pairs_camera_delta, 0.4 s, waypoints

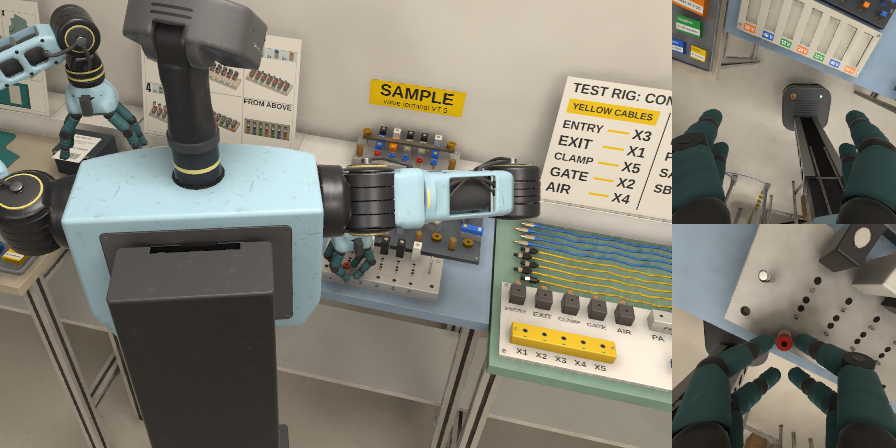R 28 99 1335, -4 75 66, 96 -16 24, 19, tips 18 -17 130, 19 18 131, -19 12 129, -19 -11 129. L -426 -143 1127, -4 75 66, 99 -4 11, 112, tips 19 66 131, 19 -66 131, -19 -66 131, -19 66 131. Base. Camera 992, 4 -75 -66

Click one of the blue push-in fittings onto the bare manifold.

R: position x=+6 y=-47 z=-23 rotation rx=-0.1 ry=+1.1 rz=+1.0 grip=+3 thumb thumb_x=+0 thumb_y=-2 thumb_z=+1 index index_x=+0 index_y=+1 index_z=+1 middle middle_x=+0 middle_y=+7 middle_z=+2 ring ring_x=+0 ring_y=-7 ring_z=+1 | L: position x=+0 y=+0 z=+0
